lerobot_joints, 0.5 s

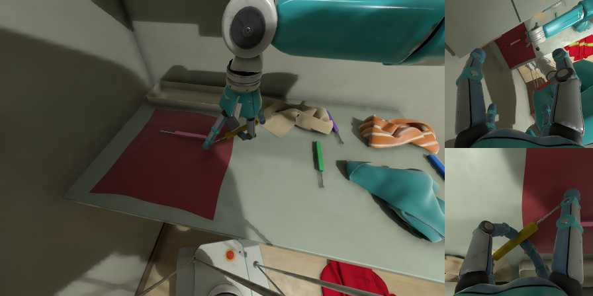R joints 51 25 -65 94 56 -91 49, 398 -83 823, -1 0 -100, 92 39 -1, 9, tips 0 -11 110, 87 0 116, 0 11 111, -80 0 120. L joints 125 29 -67 59 -62 116 -24, 417 32 1360, 0 0 -100, 0 -100 0, 126, tips 0 73 123, 73 0 123, 0 -73 123, -73 0 123. Torso joints 504. Base. Head -8 52. Camera 151 -11 1090, 61 -9 -79, -14 -99 0
{"right_j1.pos": 51.1, "right_j2.pos": 24.7, "right_j3.pos": -65.2, "right_j4.pos": 93.6, "right_j5.pos": 55.9, "right_j6.pos": -90.6, "right_j7.pos": 49.1, "right_grip.pos": 7, "right_thumb_x.pos": 0.0, "right_thumb_y.pos": -11.3, "right_thumb_z.pos": 110.5, "right_index_x.pos": 86.6, "right_index_y.pos": 0.0, "right_index_z.pos": 116.4, "right_middle_x.pos": 0.0, "right_middle_y.pos": 11.2, "right_middle_z.pos": 110.6, "right_ring_x.pos": -80.2, "right_ring_y.pos": 0.0, "right_ring_z.pos": 119.8, "left_j1.pos": 124.6, "left_j2.pos": 29.0, "left_j3.pos": -66.7, "left_j4.pos": 58.6, "left_j5.pos": -62.1, "left_j6.pos": 115.6, "left_j7.pos": -23.8, "left_grip.pos": 100, "left_thumb_x.pos": 0.0, "left_thumb_y.pos": 72.7, "left_thumb_z.pos": 123.1, "left_index_x.pos": 72.8, "left_index_y.pos": 0.0, "left_index_z.pos": 123.1, "left_middle_x.pos": 0.0, "left_middle_y.pos": -72.8, "left_middle_z.pos": 123.1, "left_ring_x.pos": -72.8, "left_ring_y.pos": 0.0, "left_ring_z.pos": 123.1, "t1.pos": 503.9, "forward.pos": 0.0, "left.pos": 0.0, "turn_left.pos": 0.0, "pan.pos": -8.0, "tilt.pos": 52.0}

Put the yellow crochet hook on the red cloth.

{"right_j1.pos": 52.0, "right_j2.pos": 16.7, "right_j3.pos": -61.7, "right_j4.pos": 84.6, "right_j5.pos": 53.0, "right_j6.pos": -92.4, "right_j7.pos": 65.6, "right_grip.pos": 0, "right_thumb_x.pos": 0.0, "right_thumb_y.pos": -8.5, "right_thumb_z.pos": 108.6, "right_index_x.pos": 85.9, "right_index_y.pos": 0.0, "right_index_z.pos": 116.9, "right_middle_x.pos": 0.0, "right_middle_y.pos": 6.9, "right_middle_z.pos": 107.9, "right_ring_x.pos": -80.1, "right_ring_y.pos": 0.0, "right_ring_z.pos": 119.8, "left_j1.pos": 124.6, "left_j2.pos": 29.0, "left_j3.pos": -66.7, "left_j4.pos": 58.6, "left_j5.pos": -62.1, "left_j6.pos": 115.6, "left_j7.pos": -23.8, "left_grip.pos": 100, "left_thumb_x.pos": 0.0, "left_thumb_y.pos": 72.7, "left_thumb_z.pos": 123.1, "left_index_x.pos": 72.8, "left_index_y.pos": 0.0, "left_index_z.pos": 123.1, "left_middle_x.pos": 0.0, "left_middle_y.pos": -72.8, "left_middle_z.pos": 123.1, "left_ring_x.pos": -72.8, "left_ring_y.pos": 0.0, "left_ring_z.pos": 123.1, "t1.pos": 503.9, "forward.pos": 0.0, "left.pos": 0.0, "turn_left.pos": 0.0, "pan.pos": -8.0, "tilt.pos": 52.0}
